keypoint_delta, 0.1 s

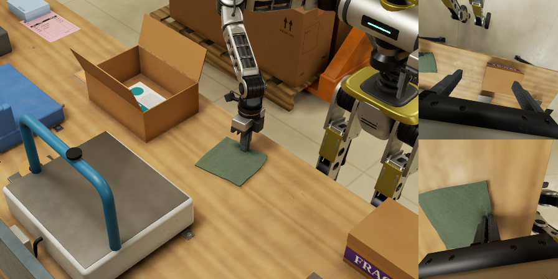R 106 1219 1344, -6 99 -9, 58 11 81, 4. L 491 859 1090, 0 100 0, 69 0 -72, 110. Camera 1234, 0 66 75, 100 0 0

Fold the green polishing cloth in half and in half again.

R519491527503500505498499498 L500500500
